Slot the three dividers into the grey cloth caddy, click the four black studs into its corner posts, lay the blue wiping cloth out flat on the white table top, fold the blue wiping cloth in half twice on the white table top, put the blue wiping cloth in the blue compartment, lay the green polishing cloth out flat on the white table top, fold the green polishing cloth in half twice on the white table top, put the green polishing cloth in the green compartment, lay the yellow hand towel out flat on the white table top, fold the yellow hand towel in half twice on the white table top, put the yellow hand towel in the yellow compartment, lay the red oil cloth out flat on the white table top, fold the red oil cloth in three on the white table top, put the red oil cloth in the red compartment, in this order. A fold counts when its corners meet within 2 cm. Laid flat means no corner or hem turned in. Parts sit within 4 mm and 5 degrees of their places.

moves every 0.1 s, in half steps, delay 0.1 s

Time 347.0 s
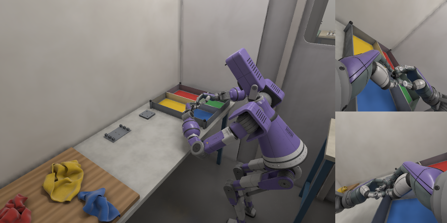C532 R557704610426542447434471569013t515532624i521559625m504560626r488553622e682694633 L552706606576516563563500423017t515476624i515431626m506456574r490460566e545718485

R508496507 L495502497
R510496508 L495504497
R510496508 L495506495
R510496508 L495504495
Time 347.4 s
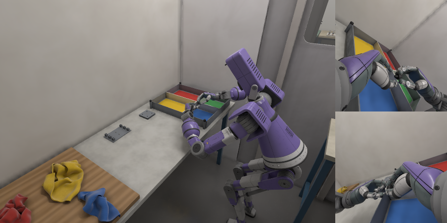C532 R559703611426542447434471569013t515532624i521559625m504560626r488553622e683692633 L550707605576516563563501423017t515476624i515431626m506456574r490460566e545718485

R508496507 L495504497
R505496503 L495504497
hold
hold
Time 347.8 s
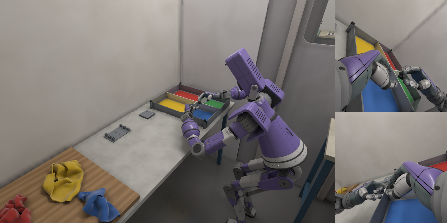C532 R560703612426542447434471569013t515532624i521559625m504560626r488553622e685691633 L549708604576516563563500423017t515476624i515431626m506456574r490460566e545718484

hold
R503498505503502495500 L495498495497500503500
R508496510506506488500 L489496488493500508500
R514494515508508480500 L485492481490500510500
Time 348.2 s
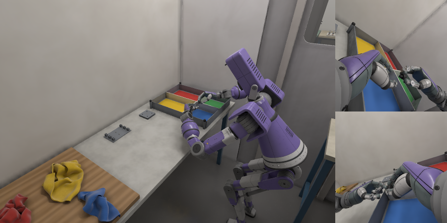C532 R561702613427544448434472570013t515532624i521559625m504560626r488553622e685689633 L549707603576518562563500423017t515476624i515431626m506456574r490460566e545718484

R519494520510512473500 L482490475487498515500
R519496522510514471500 L479490472487498517500
R519496520510512471500 L477492472487498515500
R519496522512512471500t501512496 L478492474485500516500
